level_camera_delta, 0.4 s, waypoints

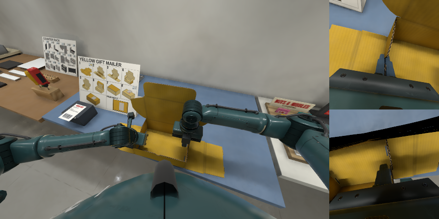R 89 484 268, 0 100 0, 97 0 -25, 0. L -118 512 320, 14 84 52, 97 0 -26, 3. Base. Head 0 45. Camera 540, 0 71 71, 100 0 0

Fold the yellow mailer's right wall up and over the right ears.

R546446481504500515500 L499505500501499500497 B500500500 E499500
